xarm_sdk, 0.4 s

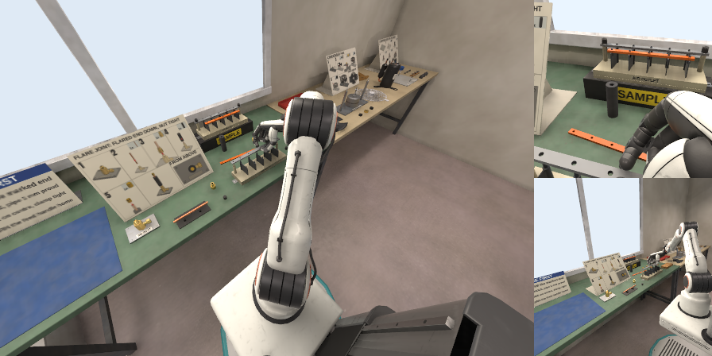R 562 -329 96, 3 56 -83, 100 -3 2, 2, tips 25 50 155, 26 83 157, 9 64 91, -15 60 81, -31 58 73. Base. Head -41 48. Camera 1 103 669, 50 -44 -75, -66 -76 0
arm.set_servo_cartesian([561.9, -329.5, 96.0, 178.5, -34.0, 89.3])
arm.set_gripper_position(14)
arm.move_thumb(25.1, 49.8, 154.7)
arm.move_index(25.7, 83.1, 156.9)
arm.move_middle(9.2, 63.6, 90.8)
arm.move_ring(-14.6, 60.5, 80.9)
arm.move_little(-31.4, 58.3, 73.4)
base.move(0.0, 0.0, 0.0)
head.move(-40.9, 48.1)

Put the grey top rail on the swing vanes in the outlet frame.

arm.set_servo_cartesian([561.9, -330.0, 87.9, 178.5, -34.1, 89.1])
arm.set_gripper_position(1)
arm.move_thumb(25.6, 53.9, 152.8)
arm.move_index(26.4, 79.1, 154.9)
arm.move_middle(9.2, 63.6, 90.2)
arm.move_ring(-14.7, 60.7, 80.4)
arm.move_little(-31.1, 58.6, 72.9)
base.move(-0.1, 0.0, 0.0)
head.move(-40.8, 48.1)
